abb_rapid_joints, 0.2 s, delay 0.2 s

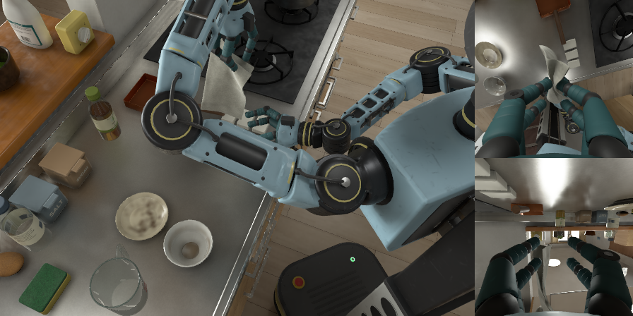R joints 65 2 -104 104 -19 -55 1, 392 244 126, 61 76 -20, -78 63 0, 39, tips 19 -28 131, 19 28 131, -19 28 131, -19 -28 131. L joints 115 56 -84 98 -71 113 -15, 438 264 332, 0 0 -100, 46 -89 0, 1, tips 19 8 131, 19 -9 131, -19 -20 131, -19 20 132. Torso joints 709. Camera -155 494 895, 51 -21 -83, -37 -93 0
T_ROB_R: MoveAbsJ [65.3,2.4,-104.3,104.0,-19.1,-54.8,1.0], vmax, fine, tool0;
T_ROB_R: g_MoveTo 39.4;
T_ROB_R: Set_thumb [18.6,-27.6,131.2];
T_ROB_R: Set_index [18.6,28.0,131.0];
T_ROB_R: Set_middle [-18.6,28.0,131.0];
T_ROB_R: Set_ring [-18.6,-28.0,131.0];
T_ROB_L: MoveAbsJ [115.1,55.8,-84.4,98.5,-70.9,113.4,-15.4], vmax, fine, tool0;
T_ROB_L: g_MoveTo 1.5;
T_ROB_L: Set_thumb [18.6,8.4,130.9];
T_ROB_L: Set_index [18.6,-9.3,131.0];
T_ROB_L: Set_middle [-18.6,-19.6,131.0];
T_ROB_L: Set_ring [-18.6,19.6,131.5];
Set_torso [708.7];

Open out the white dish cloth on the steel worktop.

T_ROB_R: MoveAbsJ [65.4,-1.9,-103.1,96.4,-18.0,-51.4,1.3], vmax, fine, tool0;
T_ROB_R: g_MoveTo 39.6;
T_ROB_R: Set_thumb [18.6,-27.8,131.2];
T_ROB_R: Set_index [18.6,28.2,131.5];
T_ROB_R: Set_middle [-18.6,28.2,131.5];
T_ROB_R: Set_ring [-18.6,-28.2,131.5];
T_ROB_L: g_MoveTo 0.6;
T_ROB_L: Set_thumb [18.6,6.9,130.3];
T_ROB_L: Set_index [18.6,-6.6,130.0];
T_ROB_L: Set_middle [-18.6,-19.5,131.8];
T_ROB_L: Set_ring [-18.6,19.4,131.7];
